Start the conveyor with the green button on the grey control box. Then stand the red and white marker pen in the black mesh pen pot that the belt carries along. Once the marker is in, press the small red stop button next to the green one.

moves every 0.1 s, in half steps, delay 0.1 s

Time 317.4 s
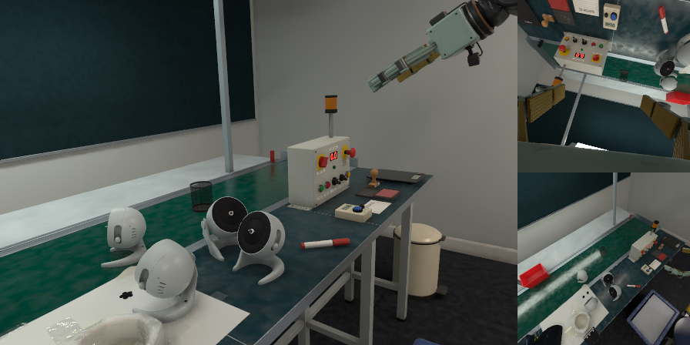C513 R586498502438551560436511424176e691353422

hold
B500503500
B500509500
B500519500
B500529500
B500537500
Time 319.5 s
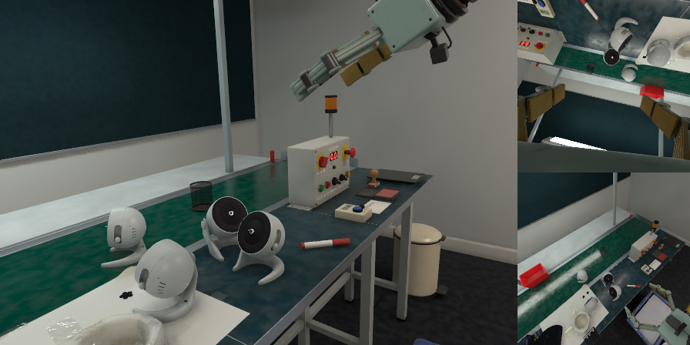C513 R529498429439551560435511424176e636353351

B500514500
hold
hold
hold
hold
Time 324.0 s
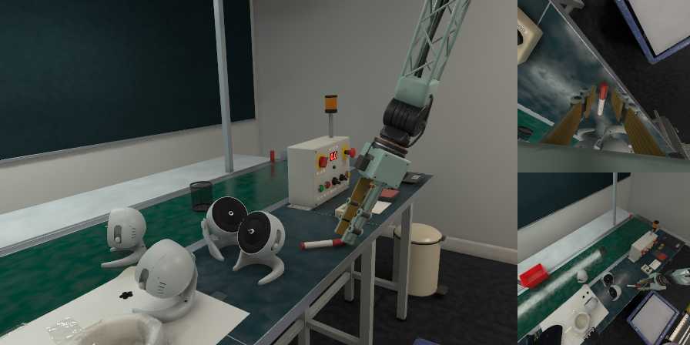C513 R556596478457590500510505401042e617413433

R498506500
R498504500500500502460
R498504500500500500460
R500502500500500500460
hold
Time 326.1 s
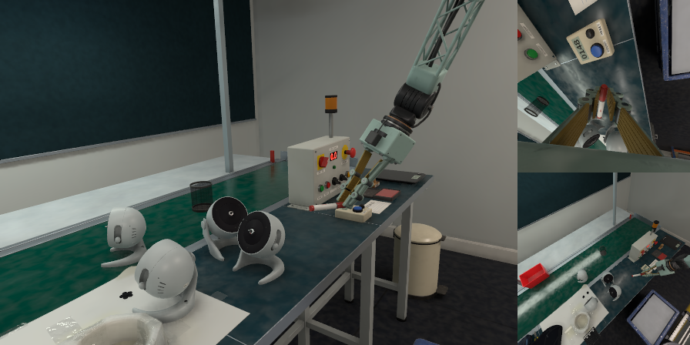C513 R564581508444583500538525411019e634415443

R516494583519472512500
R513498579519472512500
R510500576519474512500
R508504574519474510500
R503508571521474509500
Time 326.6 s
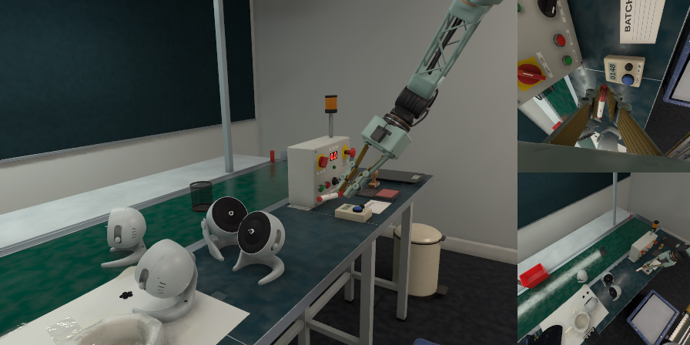C513 R568580529438578495557542429019e643427454

R499510564518478508500
R496512559516482506500
R494514549514490505500
R493516537512494505500
R493510522
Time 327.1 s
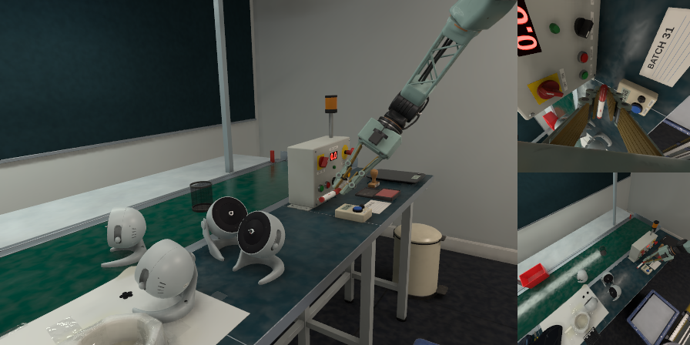C513 R567583544436576493567552447019e645442462

R497506513
R499502504
R500500502502502500500
hold
hold
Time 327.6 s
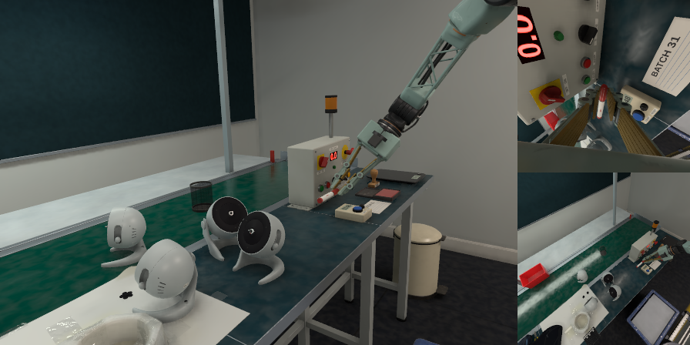C513 R567585547434575495566554448019e645445463

hold
hold
R487502507
R474506513
R469510516
R471508515
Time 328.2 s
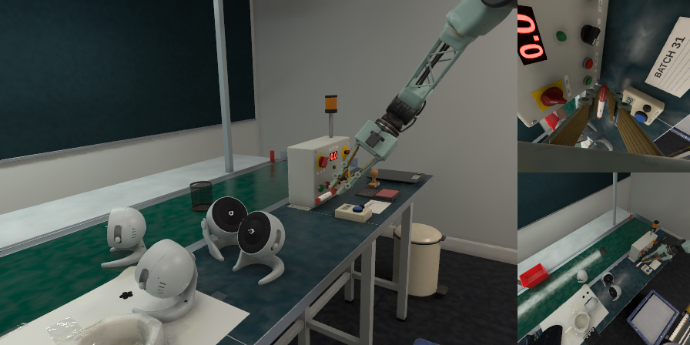C513 R564585548435576495566554448019e644447464

R475504516
R479502514
R486500512
R493502506
R497500503
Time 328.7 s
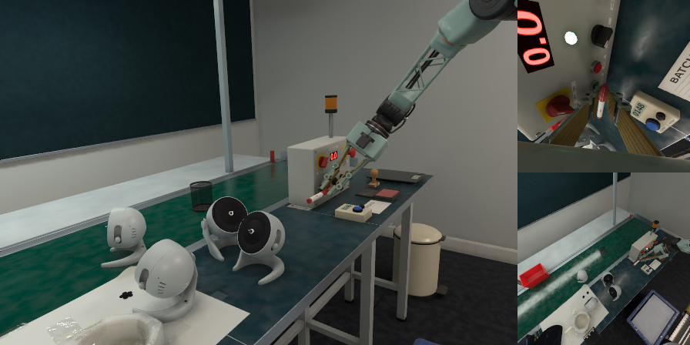C513 R558586552435576495567554448019e640452465

hold
R499500502
hold
hold
hold
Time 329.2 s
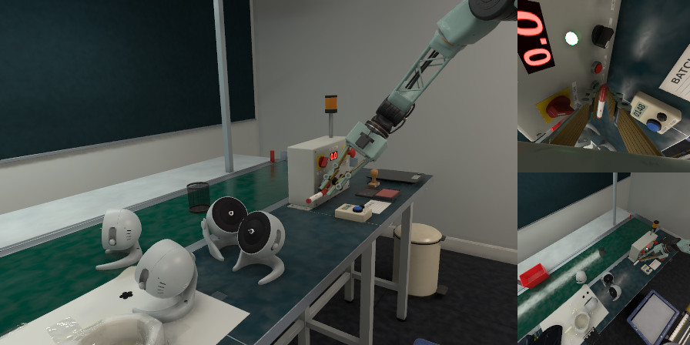C513 R558586552435576495566554448018e640452465

hold
hold
hold
R502496491500498500500
R507490480501498498500
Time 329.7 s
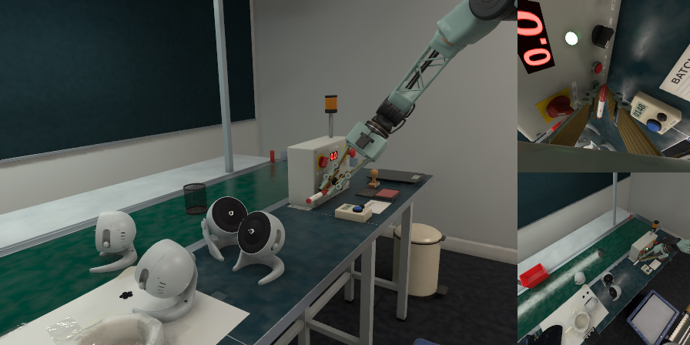C513 R558586552435576495566554448018e640452465

R504482466503494495500
R498476459502490493500
R487472454506486490500
R475466450508484492500
R463462451512480491500
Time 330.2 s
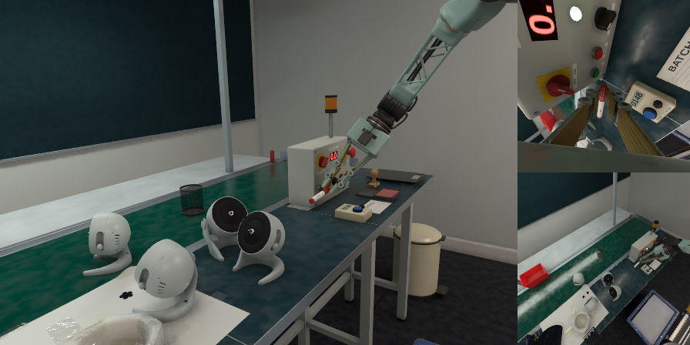C513 R558582544437578495571554454019e639442460

R457462457514478490500
R449462461515478492500
R446464464515480494500
R441468471515480494500
R440468474517480496500
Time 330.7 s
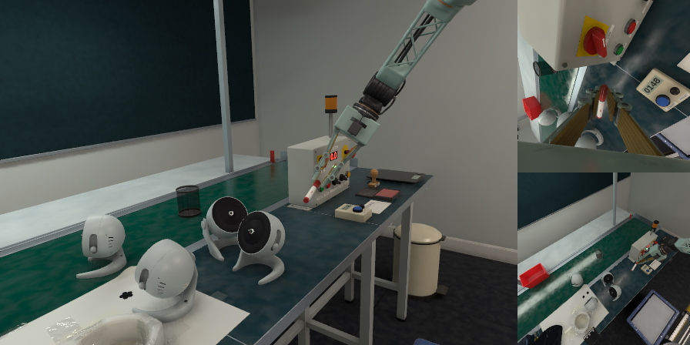C513 R546572533443582495580554475019e630430450

R439470478517478496500
R438470480518480498500
R434470483518482498500
R434472483518482500500
R435474487518482500500
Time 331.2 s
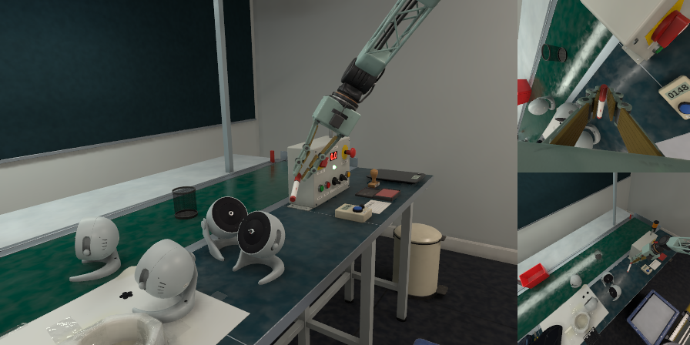C513 R530564527447585498585553499019e619424443

R434474490518482500500
R430474491518482500500
R432476492520482499500
R433478494521484501500
R431478494519484502500
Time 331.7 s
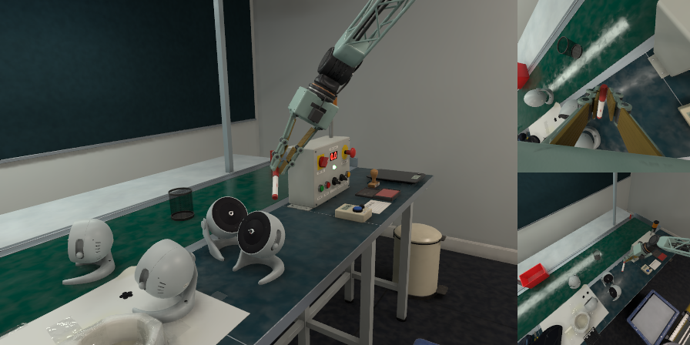C513 R512557524448586503584550523019e609423436

R429478495519486502500
R429480495519484502500
R429480497519486503500
R430480501519486503500
R428482499519486503500
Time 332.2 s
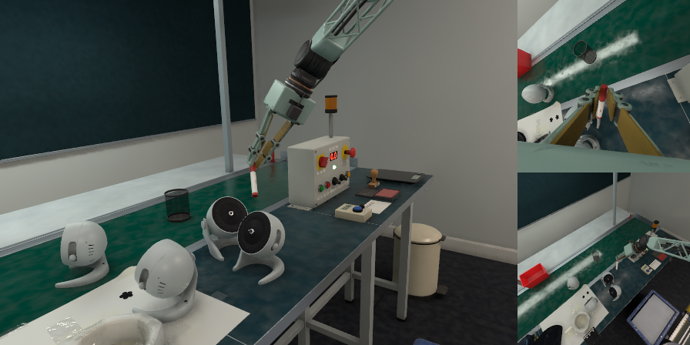C513 R494552523447584510579544543019e600425431

R428484499519486503500
R428484501519486503500
R429484503519486503500
R428484501519488503500
R428486501520488505500
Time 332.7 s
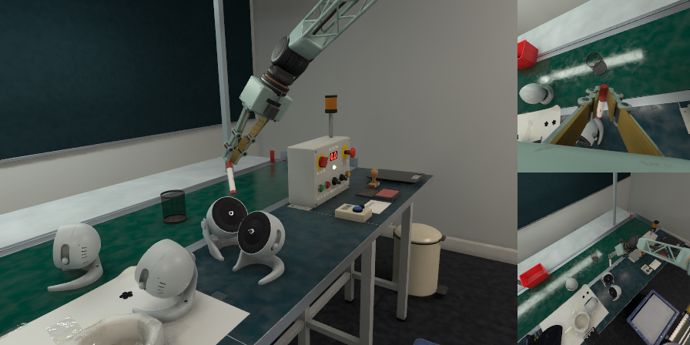C513 R475547523445582515571537560019e591430427

R426486502520488505500
R427486504518488506500
R427490504518490506500
R427490504520490507500
R426488502520490507500
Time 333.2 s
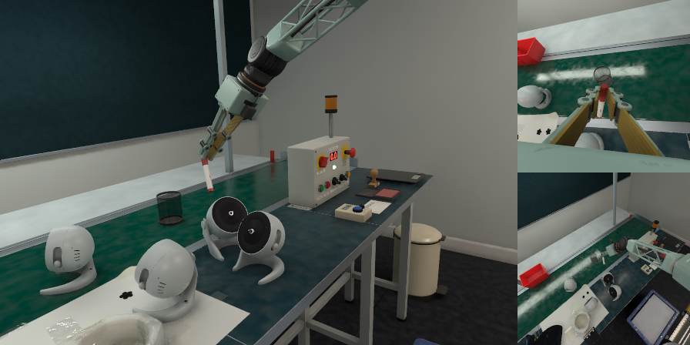C513 R457544524442578521563528572019e582438425

R426492502518490506500
R424492502518490508500
R424492502518490508500
R426494502520492507500
R426496500520492507500
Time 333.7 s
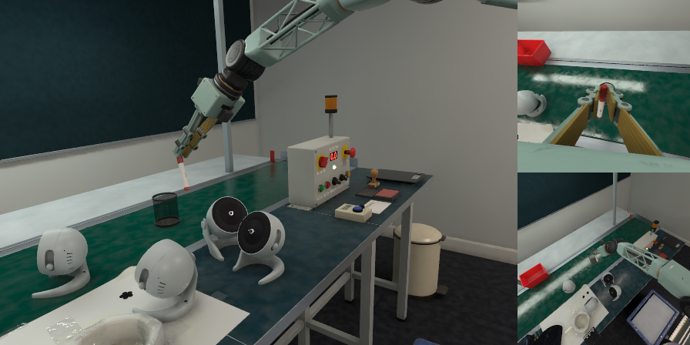C513 R437541524437572527555517582019e573449422

R423496498519492510500
R425498498519492510500
R428502493517490510500
R430504491517492510500
R440506490515494509500
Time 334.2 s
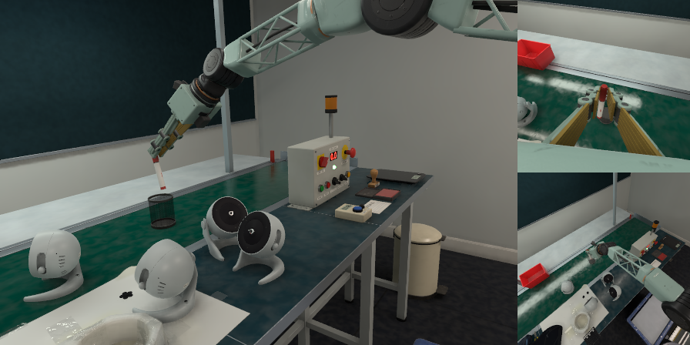C513 R419541523432565532547506588019e565465420

R450506488512494507500
R460504487508496508500
R470506487505496505500
R479504491
R488502495503498503500
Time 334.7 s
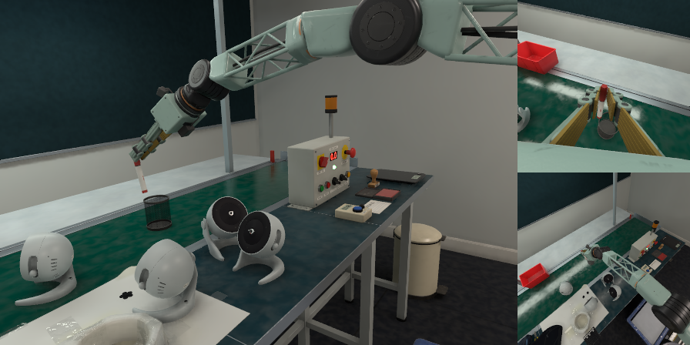C513 R407542519427559534543500590019e559476417

R495502497
hold
hold
hold
R500500500500500498500
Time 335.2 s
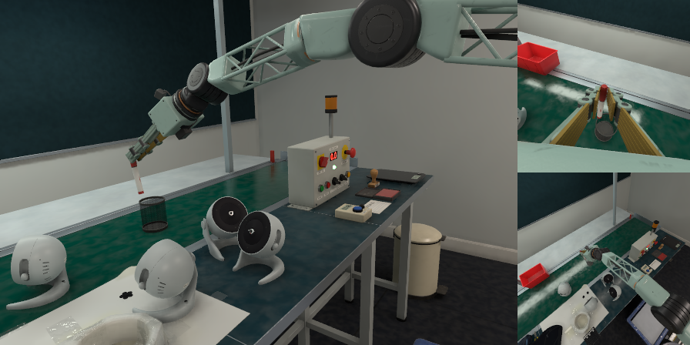C513 R405543519426558534542500591019e559476417

hold
hold
hold
hold
hold
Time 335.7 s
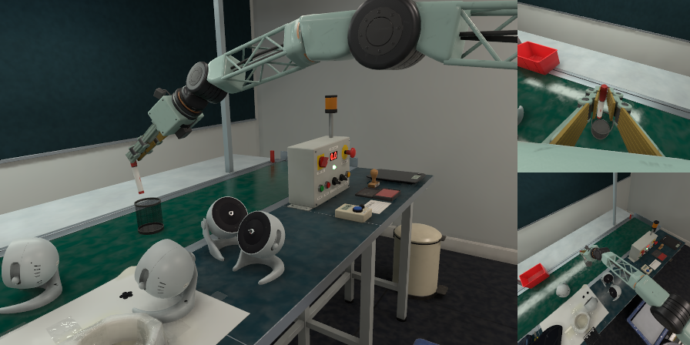C513 R405543519426558534542500591019e559477417

hold
hold
hold
hold
hold
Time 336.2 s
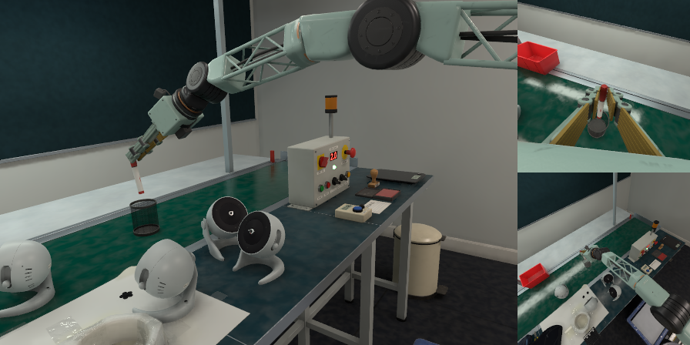C513 R405543519426558534542500591019e559477417

hold
hold
R493510489
R486522477
R477530466
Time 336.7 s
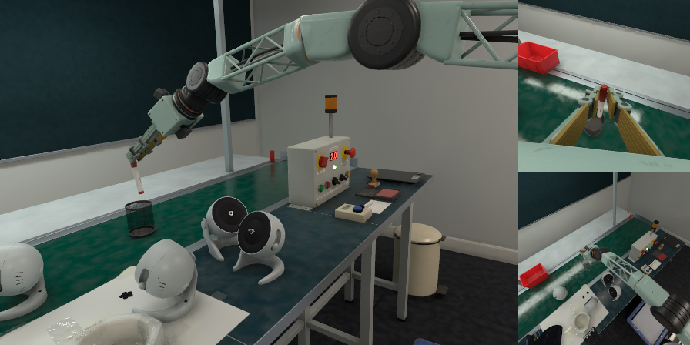C513 R405543518426558534542500591019e559477417

R477534465
R483550471
R491570480
R494582485
R494578485
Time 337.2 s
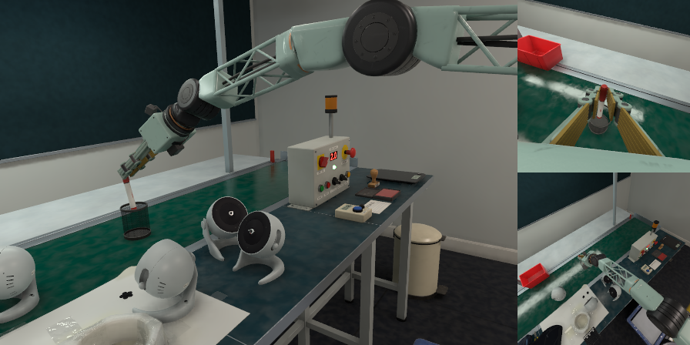C513 R400555510427559534542500591019e555481413

R494568485
R492554485500500500523
R492528485
R493510487
R493500487
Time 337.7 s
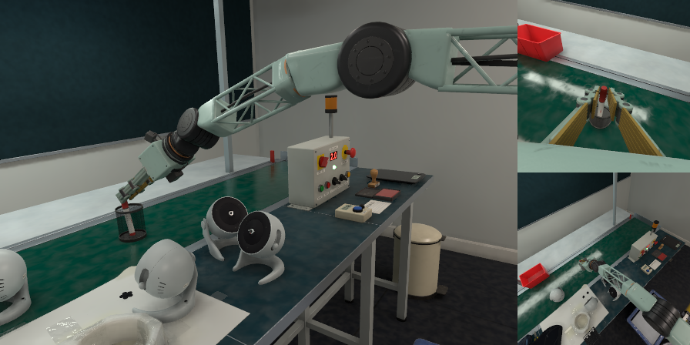C513 R398571507426558534542500591029e553489411

R495496487
R502486483
R509472479
R517460477
R522458480
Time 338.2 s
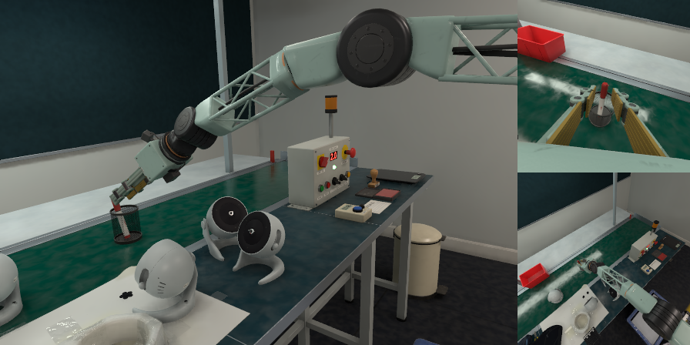C513 R398568503426558535542500591042e552482409

R521466486
R518476489
hold
R503496497
hold
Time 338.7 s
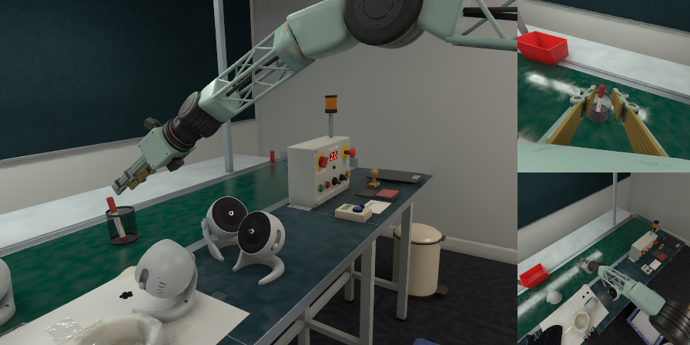C513 R402561499426558535542500591042e554468407

hold
R525494502497500497500
R551490506496500493500
R579482510494502491500
R595490510491502488460
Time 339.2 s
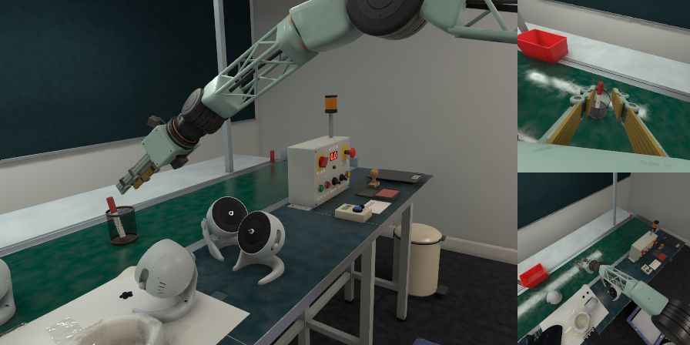C513 R406560500427560534542500591042e556463408

R616496511488500484460
R632498509486500483460
R641506511485502481470
R638508509485502481500
R637512512483502482500
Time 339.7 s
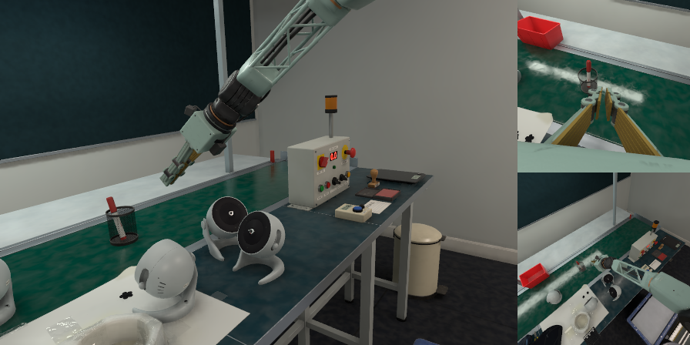C513 R436558503435569531545503589002e569440412

R637514514484502483500
R636516516484502485500
R634518518484502485500
R635518520484504485500
R633518523485504487500
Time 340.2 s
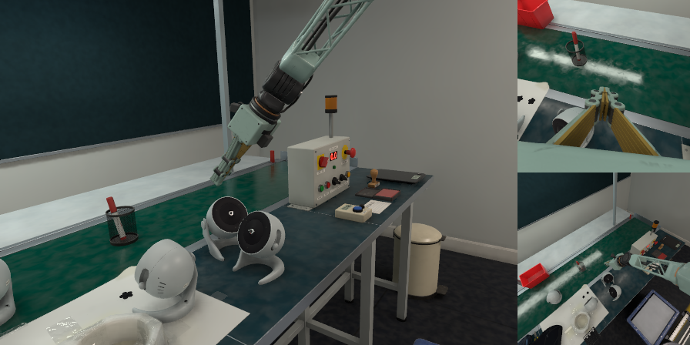C513 R471561508443578524548508587000e585425419

R632520525485504489500
R633522529485504489500
R631524532485506491500
R630524536487506491500
R629524538488506493500
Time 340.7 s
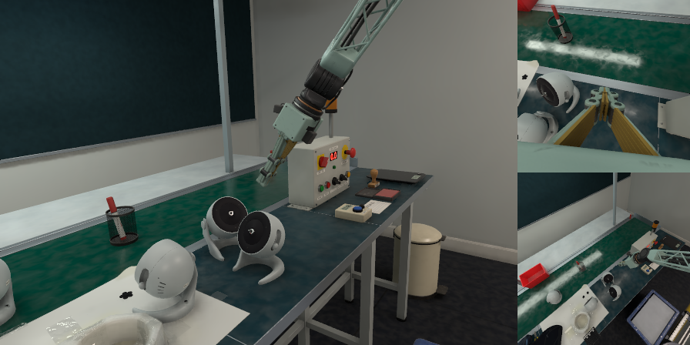C513 R505566515449584518553514584000e602419427

R628522543488506495500
R625526548488506495500
R622526552489506497500
R619528557489508499500
R619528564492508500500
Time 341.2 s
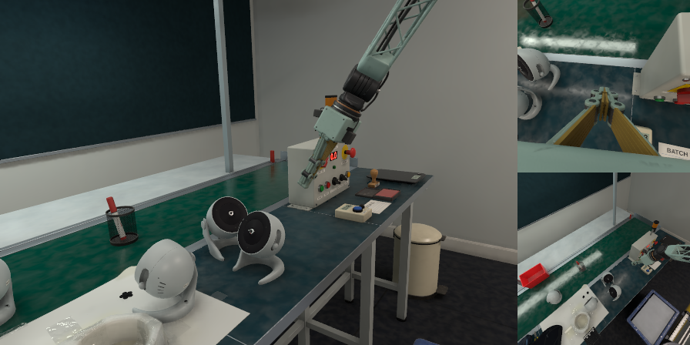C513 R537572526452587513558520579000e619419439

R612532569494506499500
R603534576496506501500
R585532586499506504500
R568532590503504505500
R538530586505500505500
